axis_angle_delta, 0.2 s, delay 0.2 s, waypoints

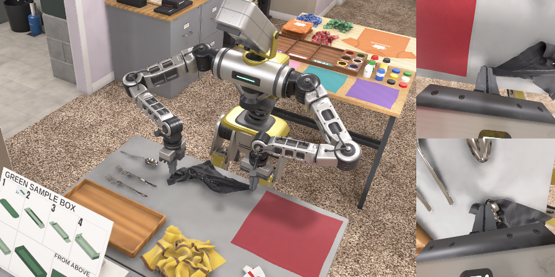R 385 -145 859, -1 0 -100, -100 1 1, 2. L 288 156 852, 1 -2 -100, -1 -100 2, 2. Base. Camera 1433 566 1952, -71 -38 -59, -50 86 5

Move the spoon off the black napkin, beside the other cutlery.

right position: 0.0 -0.9 0.0; rotation: -0.56 -0.74 -0.38 0.5; gripper: 0.0
left position: 0.0 0.0 0.0; rotation: 0.91 0.33 -0.24 0.1; gripper: 0.0
base: 0.0 0.0 0.0
